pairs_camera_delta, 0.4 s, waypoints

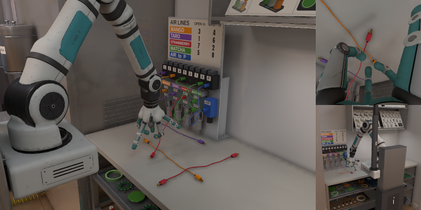R -23 128 1202, 3 86 51, -59 -40 71, 27, tips 0 -22 133, 113 -36 129, 13 18 132, -13 17 132, -113 -37 129. Base. Camera 594, 0 -95 -32

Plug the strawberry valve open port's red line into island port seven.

position x=+0 y=+19 z=-11 rotation rx=-8.8 ry=-24.3 rz=-9.8 grip=+1 index index_x=+1 index_y=-1 index_z=+0 middle middle_x=+0 middle_y=+0 middle_z=+0 ring ring_x=+0 ring_y=+1 ring_z=+0 little little_x=-1 little_y=+0 little_z=+0 | base forward=+0 left=+0 turn_left=+0.0
